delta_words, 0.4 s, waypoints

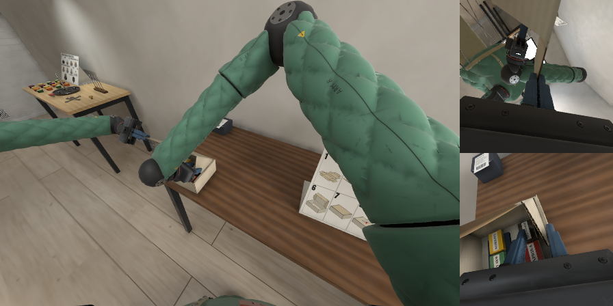R -147 490 451, 39 63 67, 81 12 -58, 34. L -351 381 523, 89 1 -46, 33 -70 63, 2. Base. Head 0 41. Camera 618, 0 67 75, 100 -1 0

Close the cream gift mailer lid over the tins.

R left 12 up 15 near 19 tipaway 0 close 16 L right 0 tipaway 0 close 2 B500500500
